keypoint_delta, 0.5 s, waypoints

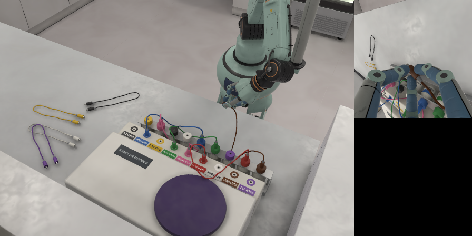R 201 870 967, -54 80 26, 32 48 -82, 12, tips 0 -16 147, 12 4 147, -12 4 147. Base. Camera 1027, 1 70 71, 100 -1 0

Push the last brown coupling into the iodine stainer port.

R536404461502521408486489420t500500500i489499495m511499496 B500500500
